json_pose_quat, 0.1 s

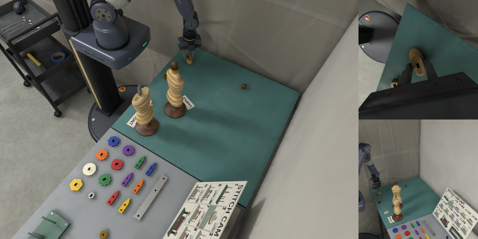R 359 216 21, 0 0 -100, 71 71 0, 34. Base. Camera 837 -653 986, -28 45 -85, 85 53 1
{"arm": {"position": [0.359, 0.216, 0.021], "rotation": [0.001, 0.383, 0.924, -0.001], "gripper": 0.034}, "base": [0.000, 0.000, 0.000]}

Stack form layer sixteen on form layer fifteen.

{"arm": {"position": [0.360, 0.211, 0.052], "rotation": [0.001, 0.391, 0.920, -0.002], "gripper": 0.030}}
